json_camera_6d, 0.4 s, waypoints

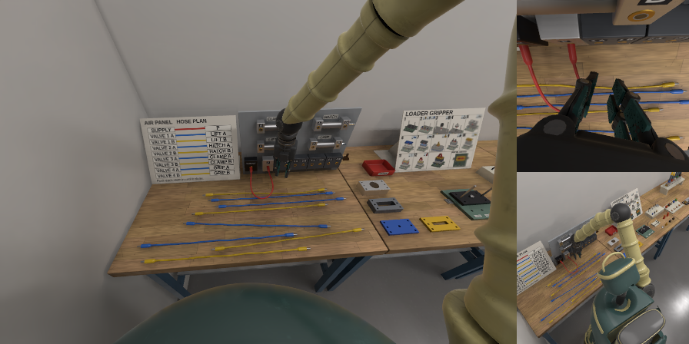R 102 -8 728, 1 68 74, 97 17 -17, 28. Head 6 43. Camera 610, 0 -73 -68
{"arm": {"position": [0.102, -0.008, 0.728], "rotation": [0.242, -0.717, 0.654, 0.970, 0.171, -0.171], "gripper": 0.028}, "head": [0.099, 0.751]}

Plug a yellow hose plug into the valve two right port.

{"arm": {"position": [0.144, 0.000, 0.725], "rotation": [0.496, -0.636, 0.591, 0.867, 0.336, -0.367], "gripper": 0.028}, "head": [0.096, 0.749]}
